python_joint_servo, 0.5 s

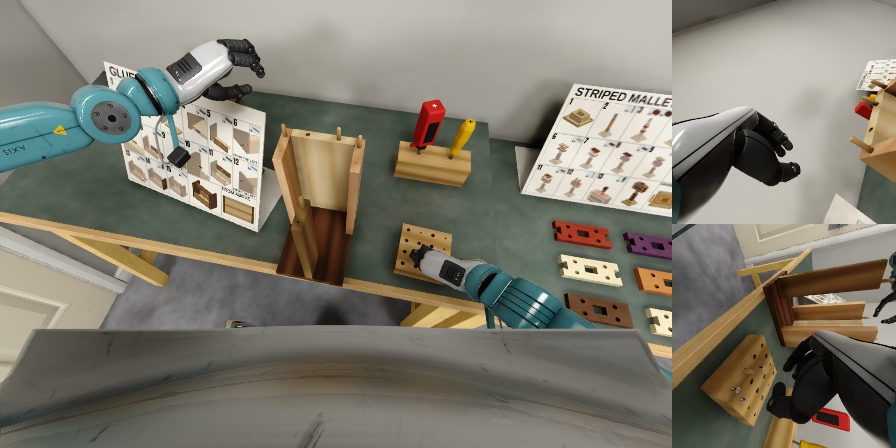R joints -18 47 -31 124 -1 -31 -21, 327 -214 894, 60 -23 -77, 36 93 0, 11, tips 17 29 107, 18 65 107, 7 44 74. L joints 71 59 -89 106 -83 -9 144, 551 147 1149, 64 -42 -65, -33 62 -71, 21, tips 15 -29 124, 21 -65 126, 4 -65 126. Torso joints 441. Base. Head 0 62. Camera 95 0 1478, 47 0 -88, 0 -100 0
right.servo_j([-0.308, 0.825, -0.534, 2.160, -0.013, -0.539, -0.374])
right.gripper.move(0.011)
right.move_thumb(0.017, 0.029, 0.107)
right.move_index(0.018, 0.065, 0.107)
right.move_middle(0.007, 0.044, 0.074)
left.servo_j([1.247, 1.033, -1.552, 1.845, -1.456, -0.154, 2.510])
left.gripper.move(0.021)
left.move_thumb(0.015, -0.029, 0.124)
left.move_index(0.021, -0.065, 0.126)
left.move_middle(0.004, -0.065, 0.126)
torso.move(0.441)
base.move(0.000, 0.000, 0.000)
head.move(0.000, 1.084)

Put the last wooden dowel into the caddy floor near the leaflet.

right.servo_j([-0.310, 0.824, -0.534, 2.152, -0.016, -0.531, -0.374])
right.gripper.move(0.036)
right.move_thumb(0.018, 0.008, 0.124)
right.move_index(0.015, 0.089, 0.125)
right.move_middle(0.007, 0.044, 0.073)
